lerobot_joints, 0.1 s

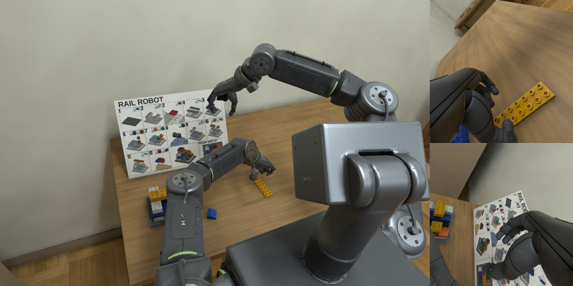R joints 119 31 -98 82 113 -64 1, 570 -60 336, 0 0 -100, 64 77 0, 41, tips 13 13 105, 20 66 105, 5 67 105, -8 34 55, -18 33 50. L joints 78 -10 -92 53 99 -49 -31, 507 -216 35, 0 0 -100, -4 100 0, 28, tips 13 -11 90, 13 -67 91, 5 -36 63, -8 -33 56, -17 -33 50. Torso joints 640. Base. Camera -57 245 789, 70 -32 -64, -38 -92 4
{"right_j1.pos": 118.7, "right_j2.pos": 31.5, "right_j3.pos": -97.8, "right_j4.pos": 82.1, "right_j5.pos": 112.7, "right_j6.pos": -63.7, "right_j7.pos": 1.0, "right_grip.pos": 51, "right_thumb_x.pos": 12.8, "right_thumb_y.pos": 12.6, "right_thumb_z.pos": 104.7, "right_index_x.pos": 20.1, "right_index_y.pos": 66.3, "right_index_z.pos": 105.5, "right_middle_x.pos": 5.1, "right_middle_y.pos": 66.7, "right_middle_z.pos": 104.8, "right_ring_x.pos": -8.0, "right_ring_y.pos": 33.7, "right_ring_z.pos": 55.3, "right_little_x.pos": -17.9, "right_little_y.pos": 33.0, "right_little_z.pos": 49.8, "left_j1.pos": 77.8, "left_j2.pos": -9.8, "left_j3.pos": -92.3, "left_j4.pos": 53.5, "left_j5.pos": 98.8, "left_j6.pos": -49.5, "left_j7.pos": -31.3, "left_grip.pos": 34, "left_thumb_x.pos": 12.7, "left_thumb_y.pos": -11.5, "left_thumb_z.pos": 90.4, "left_index_x.pos": 13.0, "left_index_y.pos": -67.1, "left_index_z.pos": 91.2, "left_middle_x.pos": 4.9, "left_middle_y.pos": -36.4, "left_middle_z.pos": 62.7, "left_ring_x.pos": -8.0, "left_ring_y.pos": -33.3, "left_ring_z.pos": 55.6, "left_little_x.pos": -17.3, "left_little_y.pos": -32.7, "left_little_z.pos": 50.1, "t1.pos": 639.6, "forward.pos": 0.0, "left.pos": 0.0, "turn_left.pos": 0.0}

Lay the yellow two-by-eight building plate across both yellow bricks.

{"right_j1.pos": 118.7, "right_j2.pos": 31.5, "right_j3.pos": -97.8, "right_j4.pos": 82.0, "right_j5.pos": 112.7, "right_j6.pos": -63.7, "right_j7.pos": 1.0, "right_grip.pos": 51, "right_thumb_x.pos": 12.6, "right_thumb_y.pos": 12.7, "right_thumb_z.pos": 104.7, "right_index_x.pos": 19.3, "right_index_y.pos": 66.1, "right_index_z.pos": 105.4, "right_middle_x.pos": 5.1, "right_middle_y.pos": 66.5, "right_middle_z.pos": 104.7, "right_ring_x.pos": -8.1, "right_ring_y.pos": 33.8, "right_ring_z.pos": 54.8, "right_little_x.pos": -17.7, "right_little_y.pos": 32.6, "right_little_z.pos": 49.4, "left_j1.pos": 74.8, "left_j2.pos": -10.5, "left_j3.pos": -92.8, "left_j4.pos": 51.2, "left_j5.pos": 97.9, "left_j6.pos": -48.0, "left_j7.pos": -33.6, "left_grip.pos": 34, "left_thumb_x.pos": 12.7, "left_thumb_y.pos": -10.9, "left_thumb_z.pos": 91.0, "left_index_x.pos": 12.8, "left_index_y.pos": -67.8, "left_index_z.pos": 91.5, "left_middle_x.pos": 4.9, "left_middle_y.pos": -36.4, "left_middle_z.pos": 62.8, "left_ring_x.pos": -8.1, "left_ring_y.pos": -33.2, "left_ring_z.pos": 55.5, "left_little_x.pos": -17.0, "left_little_y.pos": -32.8, "left_little_z.pos": 50.2, "t1.pos": 639.6, "forward.pos": 0.0, "left.pos": 0.0, "turn_left.pos": 0.0}
